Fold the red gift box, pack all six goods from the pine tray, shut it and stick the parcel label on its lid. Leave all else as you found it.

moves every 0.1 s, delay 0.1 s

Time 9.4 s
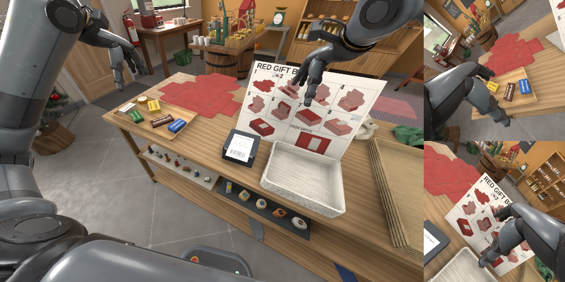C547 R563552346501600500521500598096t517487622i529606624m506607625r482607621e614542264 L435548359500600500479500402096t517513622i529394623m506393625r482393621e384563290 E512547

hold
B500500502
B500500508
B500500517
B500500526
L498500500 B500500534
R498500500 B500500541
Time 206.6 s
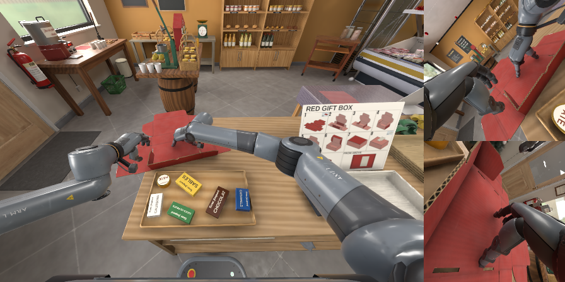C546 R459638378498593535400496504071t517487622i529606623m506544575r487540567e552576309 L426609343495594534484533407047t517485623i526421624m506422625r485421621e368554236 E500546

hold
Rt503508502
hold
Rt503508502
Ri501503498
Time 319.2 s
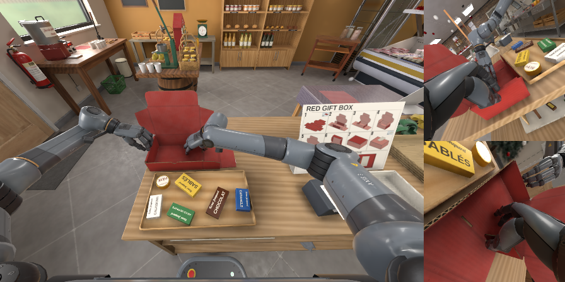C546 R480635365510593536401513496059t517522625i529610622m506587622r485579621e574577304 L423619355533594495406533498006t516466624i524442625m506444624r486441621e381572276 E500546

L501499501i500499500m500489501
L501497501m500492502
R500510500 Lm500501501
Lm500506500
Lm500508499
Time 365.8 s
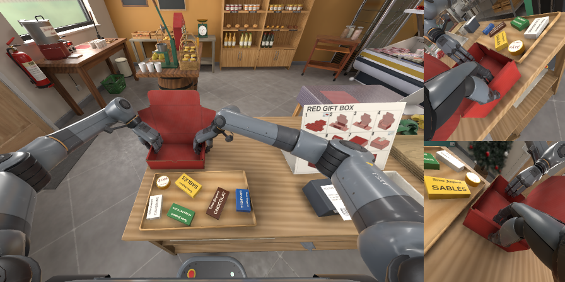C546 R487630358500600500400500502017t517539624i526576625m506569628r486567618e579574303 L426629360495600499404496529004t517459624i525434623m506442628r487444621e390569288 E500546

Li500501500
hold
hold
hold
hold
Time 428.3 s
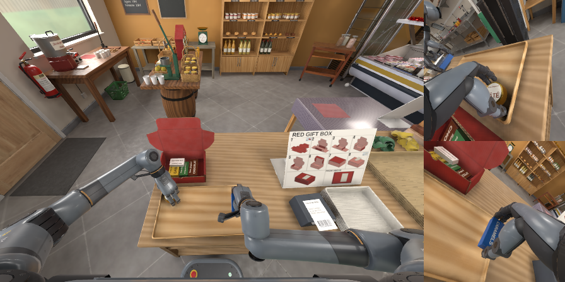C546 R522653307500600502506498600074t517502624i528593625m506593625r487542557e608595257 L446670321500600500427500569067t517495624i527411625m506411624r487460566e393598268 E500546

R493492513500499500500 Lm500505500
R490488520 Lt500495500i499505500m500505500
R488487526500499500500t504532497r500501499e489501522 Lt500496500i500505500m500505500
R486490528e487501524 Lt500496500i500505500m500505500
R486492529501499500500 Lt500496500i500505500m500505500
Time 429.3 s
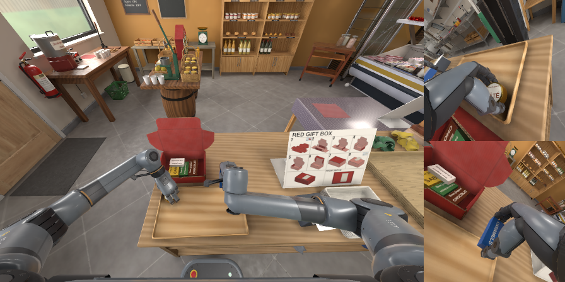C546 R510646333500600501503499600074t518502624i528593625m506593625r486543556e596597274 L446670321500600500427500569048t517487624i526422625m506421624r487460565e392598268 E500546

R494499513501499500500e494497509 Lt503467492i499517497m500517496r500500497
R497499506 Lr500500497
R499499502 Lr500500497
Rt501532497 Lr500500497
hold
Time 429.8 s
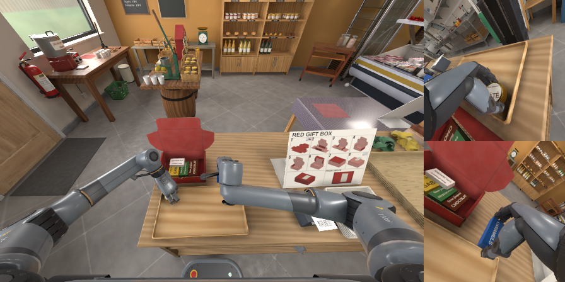C546 R508646338501600502501498600074t518502624i528593625m506593625r486543556e593597279 L446670321500600500427500569047t516486624i526423625m506421625r487460561e393598268 E500546

L500498500r500499497
L500490500
L500481500
L501473500500499500500r500499499
L501467502500498500500
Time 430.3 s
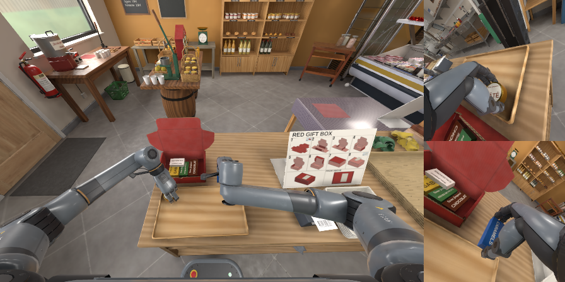C546 R508646338501600502501498600074t517502624i528593625m506593625r486543556e593597278 L446664321500600500427500569047t516486624i526423625m506421625r487459557e391597268 E500546

L500464505500494500500
L499465508500490500500
L500475513499488500500
L501485520500486500500
L501491524500485500500
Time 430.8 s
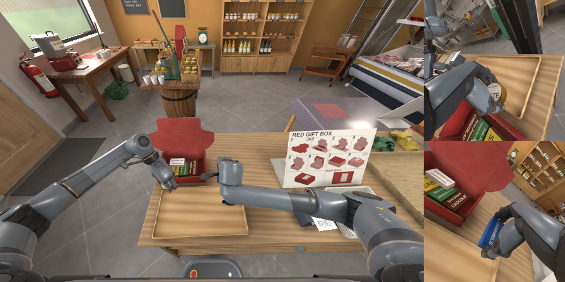C546 R508646338501600502501498600074t517502624i528593625m506593625r486543556e593597279 L446648326500600500417500556047t516486624i526423625m506421625r487458557e387592268 E500546

L501494524500484500500
L501496524500484500500
L500497524500484500500
L500499525501484500500
L500501527501483500500
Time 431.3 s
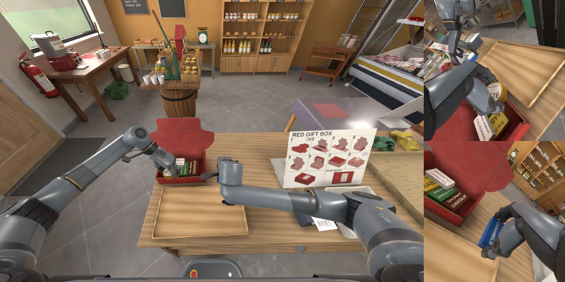C546 R508646338501600502501498600074t517502624i528593625m506593625r486543556e593597279 L446645341500600500403500525047t516486624i526423625m506421625r487458557e390592272 E500546

L499506528500483500500
L498511527501485500500e511507507
L499518521501488500500
L500524513501491500500
R500500499 L500528506
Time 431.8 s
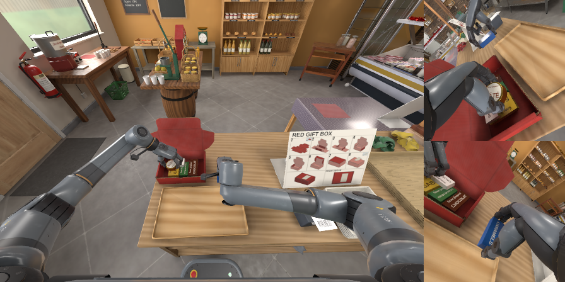C546 R508646338501600502501498600074t517502624i528593625m506593625r486543556e593597278 L445652353500600499400500500047t516486624i526423625m506421625r487458557e394594276 E500546

L500528501501499500500
L500524500
L499517500
L500509500
hold
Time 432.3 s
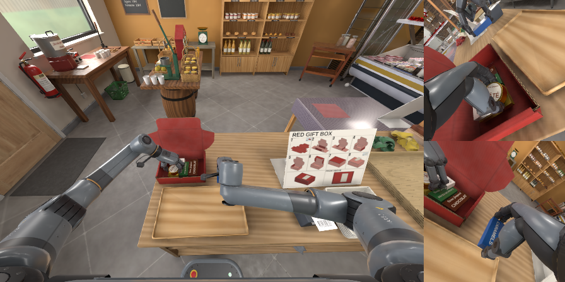C546 R508646337501600502501498600074t517502624i528593625m506593625r486543556e593597278 L445665354500600500400500498047t516486624i526423625m506421625r487458557e399598276 E500546

hold
hold
Lt504468492r500499500
hold
L499501501
L499502501
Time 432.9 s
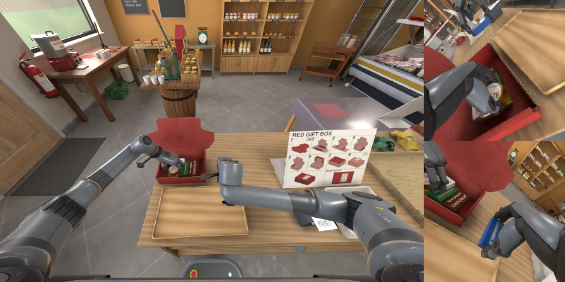C546 R508646338501600502501498600074t517502624i528593625m506593625r486543556e593597278 L445665355500600500400500498047t517485624i526423625m506421625r486457557e399599276 E500546

L500502501
L500502500
L500500500
hold
L500500500
hold
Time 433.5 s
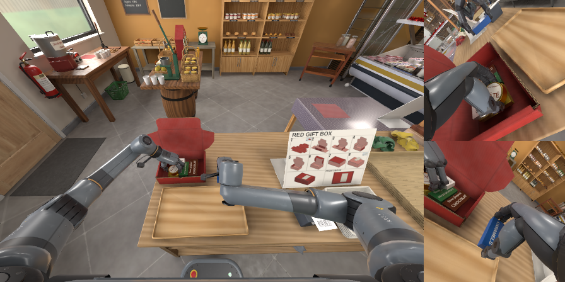C546 R508646338501600502501498600074t517502624i528593625m506593625r486543556e593597279 L445665355500600500400500498047t517485624i526423625m506421625r486457557e400599277 E500546

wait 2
Lt503471493i499515497m500515496
Lt501487498i499507499m500507498
Lt500501500i500499500m500500501
Lm500499500
Lt500501500i500498500m500498500
Lt500501500i500498500m500498500
Lt500503500i500496500m500496500
Lt500507500i501493500m500493500r500502504
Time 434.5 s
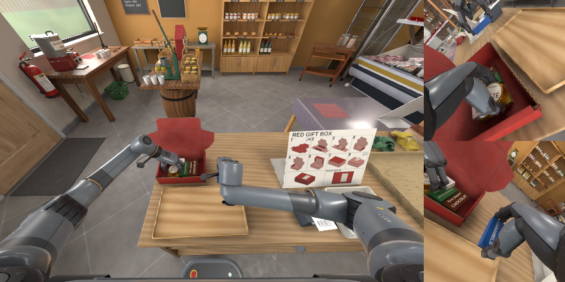C546 R508646338501600502501498600074t517502624i528593625m506593625r486543556e593597278 L445665355500600500400500498053t517489624i527420625m506419625r486457557e400599277 E500546

Lt500505500m500495500r500501505
Lt500502500i500497500m500498500r500501505
Lr500501505
Lr500501505
Lr500501504
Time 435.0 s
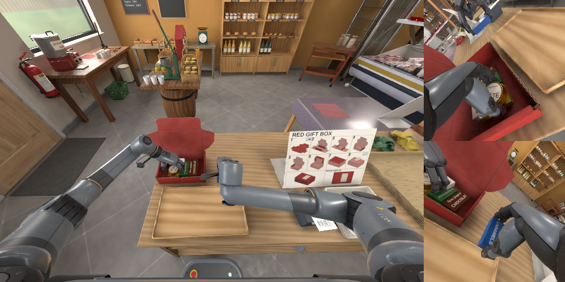C546 R508646338501600502501498600074t517502624i528593625m506593625r486543556e593597278 L445665355500600500400500498063t517493624i527414625m506413625r487459564e400599277 E500546

L500493500
L500483500
L498471501
L495463501
Rt501532497 L490462500499499500500
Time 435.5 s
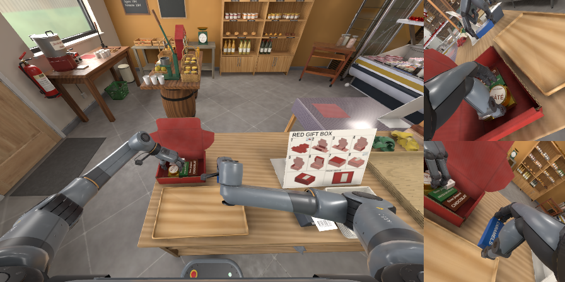C546 R508646338501600502501498600074t517502624i528593625m506593625r486543556e593597278 L444656355500600501400500498063t517493624i527414625m506413625r487460566e395595276 E500546

L484467500
R495500503 L478471501499499500500
R488500508 L474474502
R481499513 L471475504500499500500
R475499516500499500500 L469475504500498500500
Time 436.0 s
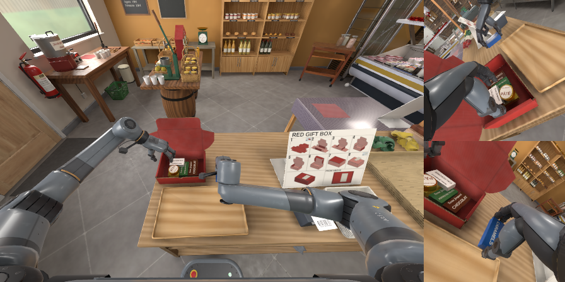C546 R505646339501600502501498600074t517502624i528593625m506593625r486543556e590598280 L435640356500600500400500496063t517493624i527414625m506413625r487460566e390589276 E500546

R473499517 L471472503500497500500
R473498517 L473469503500497500500
R474499516500499500500e474498516 L476470504500498500500
R473500516e474497515 L478472505499498500500
R473503518501499500500e472498513 L483477504499498501500
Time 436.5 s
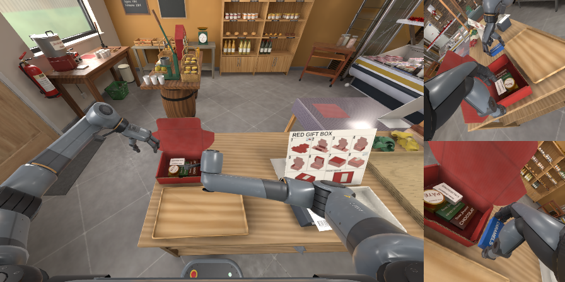C546 R491646349501600502500498600074t516502624i528593625m506593625r486543556e576599289 L420624358500600500400500492063t517493624i527414625m506413625r487460567e385581275 E500546

R473505518e472498511 L487483502500498501500
R473505518 L492490501
R473504518500499501500 L497496500
R477508516
R482513514
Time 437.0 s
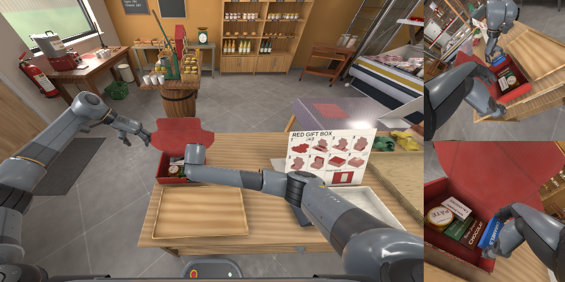C546 R476649359501600501498499600074t516502624i528593625m506593625r486543556e560597295 L413616359500600500401500489063t517493624i527414625m506413625r487460566e383577275 E500546

R488520509
R494526505
R499529502t503532497
R502528500e496505495
R502524499
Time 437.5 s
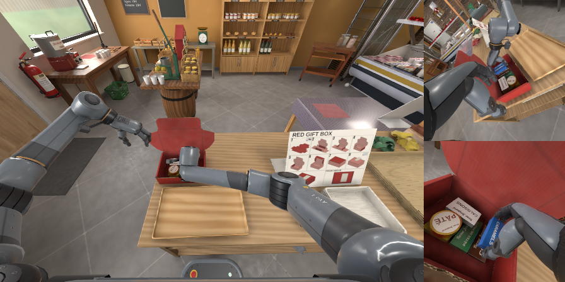C546 R470662363501600501498499600074t517502624i528593625m506593625r486543556e550599294 L413616359499600500401499489063t517493624i527414625m506413625r487460566e383577275 E500546

R501518500
R500511499
hold
hold
hold
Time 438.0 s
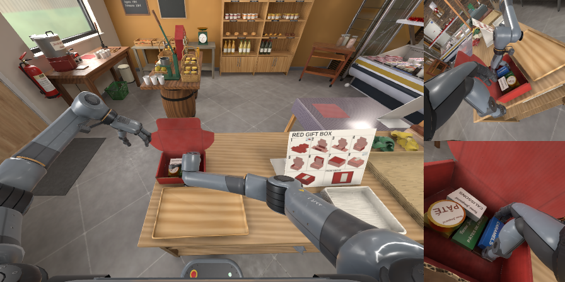C546 R470668364500600502498498600074t517502624i528593625m506593625r486543556e548601293 L413616359499600500401499489063t517493624i527414625m506413625r487460566e383577275 E500546

hold
Rt503529499i499486501m499484499
R500501499t501513501i500494501m500493500
Rt500499500i500501500m500500501
R500500500t500499500m500501500
R501492499t500499500i500502500m500502500 L500500500
R502482498t500499500i500502500
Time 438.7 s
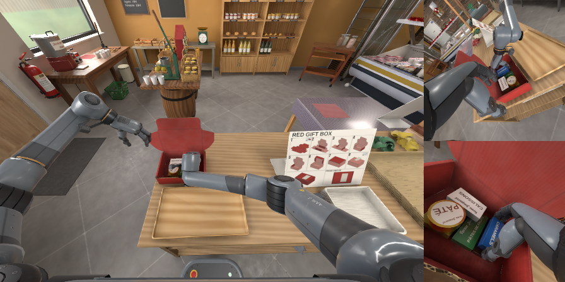C546 R470668363500600502498498600078t517500624i528594625m506594625r486543556e549600293 L413617359499600500401499489063t517493624i527414625m506413625r487460566e383577275 E500546

R502473499t500497500i500503500m500503500
R503467500t500492500i500503501m500506500r500498504e511490508
R505465501i500505500r500497506
R509466501t500496500i500502500r500498508
R517469503
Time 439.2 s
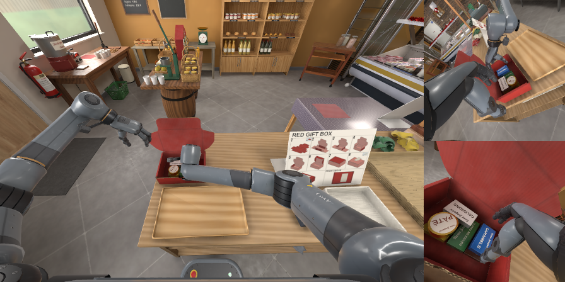C546 R471654363500600502498498600091t516493623i528600625m506600625r487541560e554597296 L413617359499600500401499489063t517493624i527414625m506413625r487460566e383577275 E500546

R525473504r500500504
R529477504499500500500
R528478504e525490502
R524479505498500499500r500500501
R520480506
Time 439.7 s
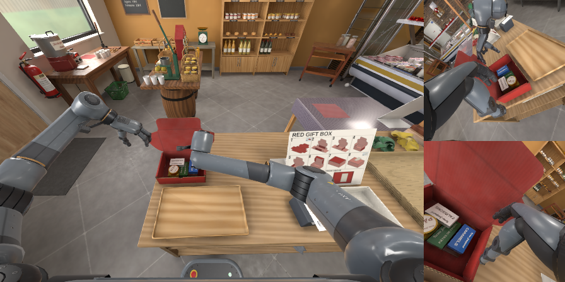C546 R485638365500600501498499600092t516492623i528600625m506601625r487540566e568592297 L413617359499600500401499489063t517493624i527414625m506413625r487460566e383577275 E500546

R514485508500500500500
R508491508
R504496506
hold
R500500500
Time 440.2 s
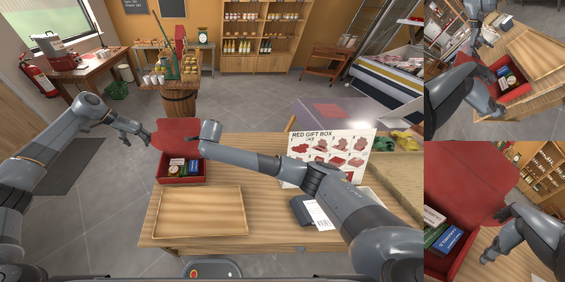C546 R491632369500600501498499600092t516492623i528600625m506601625r487540567e572590297 L413617359499600500401499489063t517493624i527414625m506413625r487460566e383577275 E500546

hold
Li500499500
Lt516491501i501490499m500496500r500500501
Lt543470495i503473494m500484500r500501515
Lt554446479i505457482m500461495r499474547
Lt538430461i505459477m500445482r494424546
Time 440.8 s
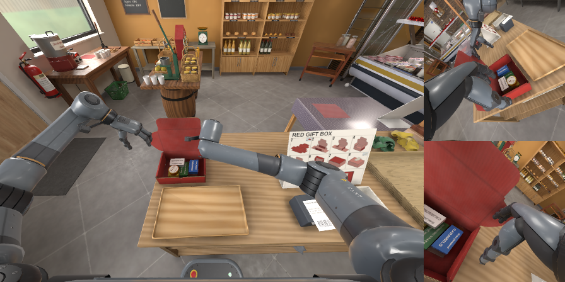C546 R491632369500600501498499600092t516492623i528600625m506601625r487540567e572590297 L413617359499600500401499489061t547477623i529395622m506403625r487462576e383577275 E500546

Lt498429455i503475483m500453477r492403517
Lt483453469m500478487r492421483
Lt486481488i501494494m500495495r497471486
Lt494498501i500499500m500506505r499494495
Lt497509511i499510509m500552520r503527515
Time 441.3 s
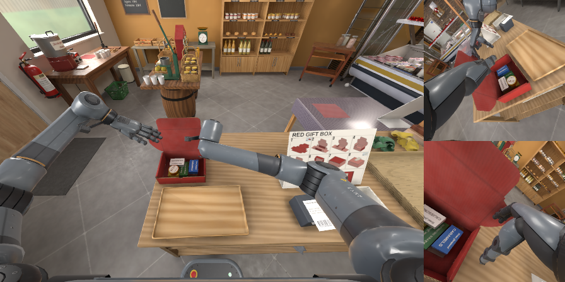C546 R491632369500600501498499600092t516492623i528600625m506601625r487540567e571590297 L413617359499600500401499489027t562399576i533360599m506353607r479362604e383577275 E500546

Lt489515516i498519515m500597497r507577509
Lt480519515i498520514m500595458r508597470
Lt480515509i498519511m500555444r505570445
Lt486510505m500514463r501525449
hold
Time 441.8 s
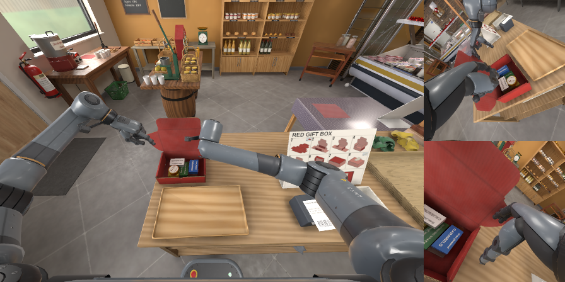C546 R491632369500600501498499600092t516492623i528600625m506601625r487540567e572590297 L413617359499600500401499489000t541419593i530385618m506460575r487464574e383577275 E500546

Lt497502501i500503501m500500493r500499493
Lt498501500m500499495r500499497
Lt498506506i500501501m500499497
Lt496528522i500502502m500499502r500499500
Lt490564530i499504503m500498507r500499503
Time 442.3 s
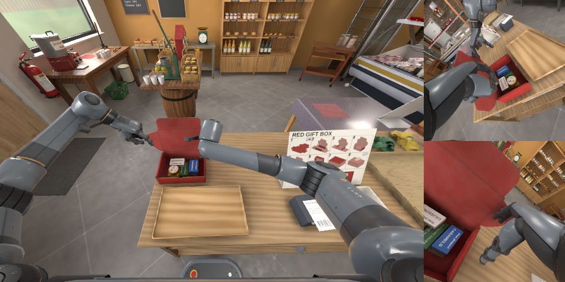C546 R491632369500600501498499600092t516492623i528600625m506601625r487540567e572590297 L413617359499600500401499489000t535425598i530390621m506460565r487462560e383577275 E500546

Lt486575521i500505503r500499505
Lt485560507m500498505r500499505
Lt490535497m500498504r500498504
Lt495516496
hold
